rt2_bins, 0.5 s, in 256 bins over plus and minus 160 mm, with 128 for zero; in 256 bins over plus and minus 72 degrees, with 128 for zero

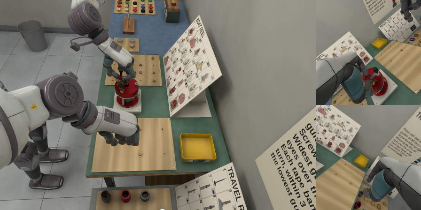R 601 -314 189, 0 0 -100, 100 -1 0, 11, tips 22 36 153, 23 80 155, 9 55 92. L 584 -3 144, 0 1 -100, -97 25 0, 4, tips 24 -40 132, 27 -73 135, 9 -56 79. Base. Camera 643 -603 728, 11 62 -78, 99 -7 8

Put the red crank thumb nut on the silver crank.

0 128 128 128 128 128 128 231 128 128 128 128 128 128 128 128 128 130 126 128 128 128 71 255 128 128 128 128 128 128 128 128 128 128 128 128
